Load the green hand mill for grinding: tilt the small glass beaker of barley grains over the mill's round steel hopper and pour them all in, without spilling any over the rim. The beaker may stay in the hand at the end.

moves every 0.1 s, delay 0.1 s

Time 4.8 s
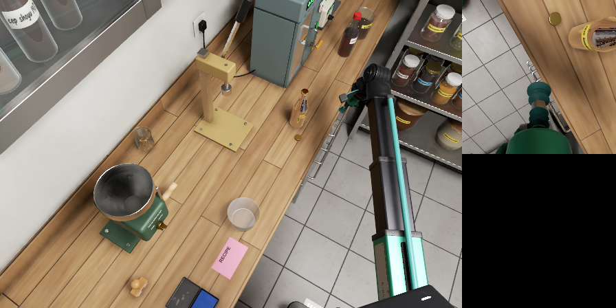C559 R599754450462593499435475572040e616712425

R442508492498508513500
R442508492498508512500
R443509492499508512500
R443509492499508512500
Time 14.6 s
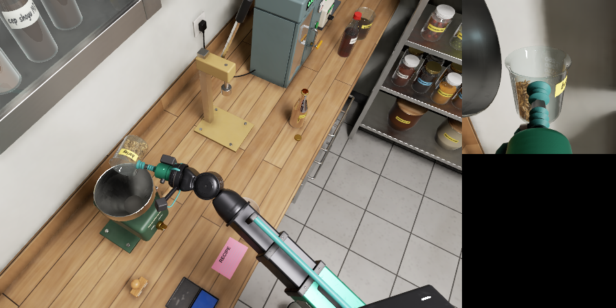C559 R442694358405500531495401485000e506700327

R499502495513500496500
R499502496512500497500
R499501496510500497500
R499501496509500497500
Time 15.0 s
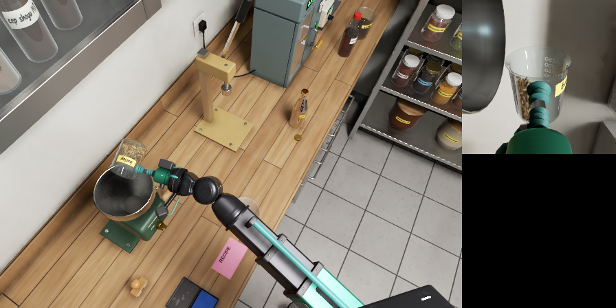C559 R442695356405500530490406468000e506701326

R499500496509500497500
R499501497509500497500
R499500497509500497500
R499500496509500497500
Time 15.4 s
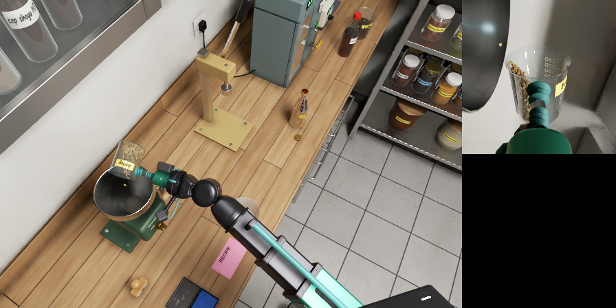C559 R441695355405500530486411456000e506701325

R499500496510501498500
R499500496510501498500
R498500495509500497500
R498499495509500497500
